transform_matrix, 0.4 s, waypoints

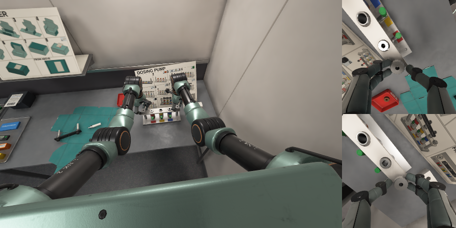R 613 -110 119, 1 0 -100, 80 -60 1, 30, tips 0 -23 145, 12 23 146, -12 24 146. L 613 115 121, -1 0 -100, -80 60 1, 30, tips 0 23 145, 12 -24 147, -12 -23 147. Base. Head -7 57. Camera 125 -9 806, 54 -7 -84, -13 -99 0
right matrix: 0.598 0.801 0.007 0.613 0.801 -0.598 -0.002 -0.110 0.003 0.006 -1.000 0.119; gripper: 0.030; thumb: 0.000 -0.023 0.145; index: 0.012 0.023 0.146; middle: -0.012 0.024 0.146
left matrix: -0.603 -0.798 -0.008 0.613 -0.798 0.603 0.002 0.115 0.003 0.007 -1.000 0.121; gripper: 0.030; thumb: 0.000 0.023 0.145; index: 0.012 -0.024 0.147; middle: -0.012 -0.023 0.147
base: 0.000 0.000 0.000
head: -0.126 0.996

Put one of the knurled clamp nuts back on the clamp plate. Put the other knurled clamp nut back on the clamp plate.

right matrix: -0.197 0.980 0.006 0.612 0.980 0.197 -0.004 -0.111 -0.005 0.005 -1.000 0.119; gripper: 0.029; index: 0.012 0.022 0.146
left matrix: 0.195 -0.981 -0.002 0.611 -0.981 -0.195 -0.001 0.113 0.001 0.002 -1.000 0.121; thumb: 0.000 0.024 0.145; index: 0.012 -0.023 0.147; middle: -0.012 -0.022 0.146
